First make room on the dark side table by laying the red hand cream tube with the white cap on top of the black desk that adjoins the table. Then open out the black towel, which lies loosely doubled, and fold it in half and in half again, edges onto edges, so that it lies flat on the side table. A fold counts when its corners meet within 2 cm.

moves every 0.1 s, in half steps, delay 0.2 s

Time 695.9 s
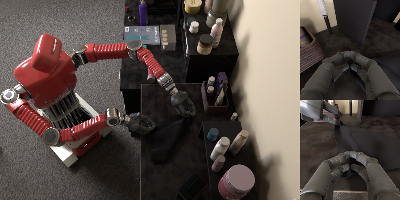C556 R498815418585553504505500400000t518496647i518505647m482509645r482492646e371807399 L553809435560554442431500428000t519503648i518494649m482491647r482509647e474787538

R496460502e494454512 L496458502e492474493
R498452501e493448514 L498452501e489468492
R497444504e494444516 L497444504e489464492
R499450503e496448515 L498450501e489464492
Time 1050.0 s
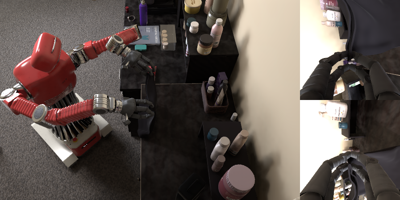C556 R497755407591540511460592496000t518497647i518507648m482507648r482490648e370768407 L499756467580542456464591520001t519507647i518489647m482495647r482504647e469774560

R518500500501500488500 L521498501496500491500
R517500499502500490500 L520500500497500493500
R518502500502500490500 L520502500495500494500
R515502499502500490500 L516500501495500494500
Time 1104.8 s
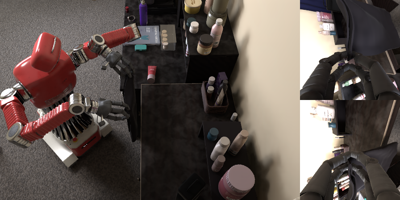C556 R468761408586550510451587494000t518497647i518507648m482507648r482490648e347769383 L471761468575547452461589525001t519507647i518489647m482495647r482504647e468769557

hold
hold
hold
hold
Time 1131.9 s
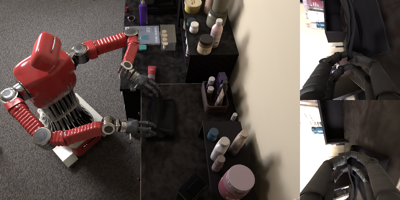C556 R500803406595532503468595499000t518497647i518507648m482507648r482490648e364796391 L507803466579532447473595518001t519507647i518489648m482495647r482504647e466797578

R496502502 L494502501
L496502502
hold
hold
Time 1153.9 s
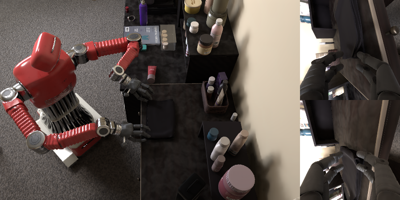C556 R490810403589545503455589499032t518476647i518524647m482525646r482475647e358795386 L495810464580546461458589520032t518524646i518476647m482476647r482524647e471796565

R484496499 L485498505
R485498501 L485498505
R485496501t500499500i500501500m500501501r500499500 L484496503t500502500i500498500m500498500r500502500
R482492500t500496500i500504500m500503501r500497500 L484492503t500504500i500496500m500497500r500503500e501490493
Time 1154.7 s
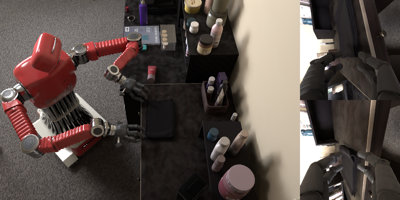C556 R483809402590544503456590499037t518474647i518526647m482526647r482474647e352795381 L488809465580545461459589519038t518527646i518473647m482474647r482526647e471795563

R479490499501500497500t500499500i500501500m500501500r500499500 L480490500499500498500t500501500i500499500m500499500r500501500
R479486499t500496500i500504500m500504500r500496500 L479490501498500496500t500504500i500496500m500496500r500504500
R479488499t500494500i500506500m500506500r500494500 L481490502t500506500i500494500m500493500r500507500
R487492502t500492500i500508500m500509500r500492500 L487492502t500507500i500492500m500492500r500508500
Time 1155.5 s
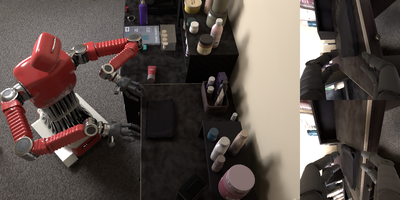C556 R476806402591542503458591499057t518463647i518536647m482537647r482464647e346795377 L482806466581543461461590519058t518537647i518463647m482463647r482537647e472794560

R493484499499498498500t500496500i500505500m500504500r500495500 L495484503499500498500t500505500i500496500m500496500r500504500
R486474498t500499500i500502500m500501500r500498500 L490472502499502498500t500502500i500498500m500499500r500501500
R483468497t500496500i500504500m500504500r500496500 L488466503t500504500i500496500m500496500r500504500
R484470499t500499500i500501500m500502500r500499500 L491466504499502498500t500501500i500498500m500498500r500502500
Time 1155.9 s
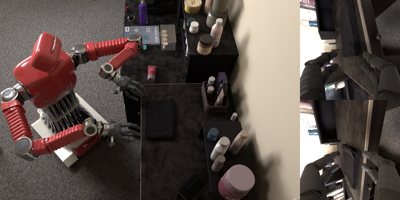C556 R476804401591542504458591498062t518461647i518539647m482539647r482461647e345794377 L482804466581543460461590518063t518540647i518461647m482461647r482539647e472793560

R483472497t500495500i500505500m500505500r500495500 L491466504499504498500t500504500i500495500m500495500r500505500
R483470497501500497500t500499500i500501500m500502500r500499500 L489466505499504498500t500501500i500498500m500498500r500502500
R483470497501498497500t500496500i500504500m500504500r500495500 L487466506499502498500t500504500i500496500m500495500r500504500
R485470496t500498500i500502500m500502500r500498500 L487466506499502498500t500501500i500499500m500498500r500502500
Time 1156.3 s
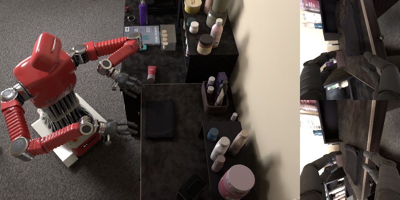C556 R472798400591541503459591498068t518458647i518542647m482542647r482458647e342792375 L480797467581542458463591519069t518543647i518457647m482458647r482542647e472790560

R485470496t500495500i500505500m500505500r500495500 L489468505499502498500t500505500i500495500m500495500r500505500
R484470499t500498500i500502500m500502500r500498500 L492466506499502498500t500502500i500498500m500499500r500502500
R486470498499498498500t500496500i500505500m500505500r500495500e488482497 L493468503499502498500t500505500i500495500m500496500r500504500
R488468497t500498500i500502500m500502500r500498500 L493470503499502498500t500501500i500498500m500498500r500502500
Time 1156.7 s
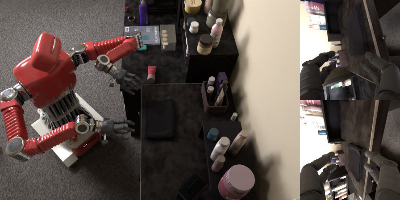C556 R469792400591541504459591498075t518454647i518546647m482546647r482454647e340789374 L477790468580541457464591519076t518546647i518454647m482454647r482546647e471788560

R489468496t500495500i500505500m500505500r500495500 L494470505499502498500t500504500i500495500m500495500r500505500
R489470496501500497500t500498500i500502500m500502500r500498500 L495470504499502498500t500501500i500498500m500498500r500502500
R490468498t500495500i500505500m500505500r500495500 L495470504499502498500t500505500i500496500m500495500r500505500
R489470501t500499499i500502499m500501499r500499499 L493470503498502496500t500501500i500499500m500499500r500501500
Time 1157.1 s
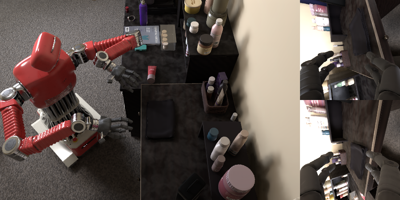C556 R467786399592540505460592498083t518450647i518549647m482549647r482451647e337786374 L476784468580539455466592519083t518549647i518451647m482451647r482549647e471785560

R489470501499498498500t500496499i500505499m500504499r500496499 L494470505t500504500i500496500m500496500r500504500
R490472498t500499500i500501500m500501500r500499500 L495470504499502498500t500501500i500499500m500499500r500501500
R488472499t500496500i500504500m500505500r500495500 L493468503t500504500i500495500m500496500r500504500
R489472501501500497500t500494500i500506500m500507500r500493500 L492470506t500507500i500493500m500493500r500507500
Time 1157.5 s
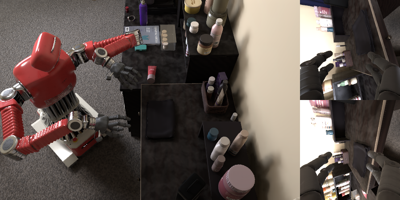C556 R464780398592538506462592498090t518447646i518553646m482552646r482448646e336784373 L475778469580538454467593519089t518552647i518448647m482448647r482552647e471783560

R493480499t500491500i500510500m500510500r500490500 L495482503t500510500i500490500m500490500r500510500
Rt500490500i500511500m500511500r500489500 L498492501t500510500i500489499m500489499r500511499
Rt500487500i500512500m500512500r500489500 L498498501499502498500t500509500i500489499m500489499r500511499
Ri500511500m500511500r500489500 Lt500510500i500488499m500488499r500512499
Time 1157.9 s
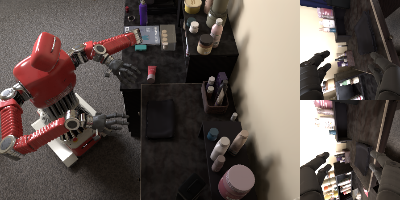C556 R463776398593537506463593498105t518439647i518561647m482561647r482439647e334782373 L474774469580537453468593519105t518561647i518440647m482440647r482560647e470780560

Rt500495501i500508500m500508500 Lt500506501i500491500m500491500
R498498501t500496500r500496500 Lt500504500
Rt500498500 Lt500503500
hold
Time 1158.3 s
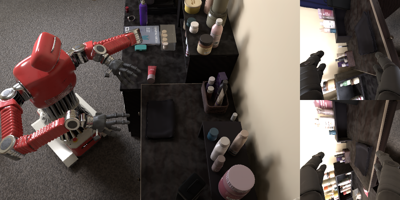C556 R463776398593537506463593498126t518428647i518574647m482574646r482426647e334782373 L474774469580537452469593519126t518572647i518426646m482426646r482574646e470781560

hold
hold
hold
hold
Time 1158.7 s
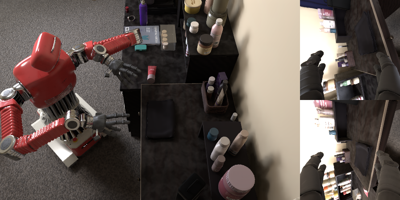C556 R463776398593537506463593498126t518426647i518574647m482574647r482426647e334782373 L474774469580537452469593519126t518574647i518426647m482426647r482574646e470781560

hold
hold
hold
hold
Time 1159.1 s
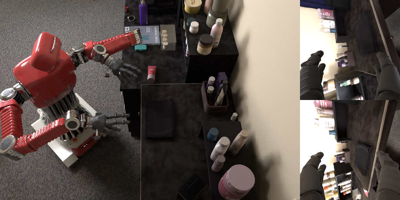C556 R463776398593537506463593498126t518426647i518574647m482574647r482426647e334782373 L474774469580537452469593519126t518574647i518426647m482426647r482574646e470781560

done
